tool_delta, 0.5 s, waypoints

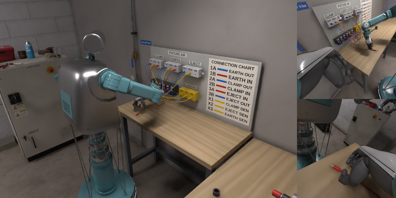R -125 759 1479, -15 95 -27, -87 0 49, 11, tips 18 28 106, 18 66 108, 6 44 74. L -410 560 1706, 11 91 -41, -97 0 -26, 8, tips 17 -31 106, 18 -63 108, 7 -44 74. Base. Camera 790, -2 41 91, 100 6 0

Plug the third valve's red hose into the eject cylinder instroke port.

R511499531500500501501t500500500i499500500m500500500 L500500500500500500499t501500500i500500500m500500500 B500500500
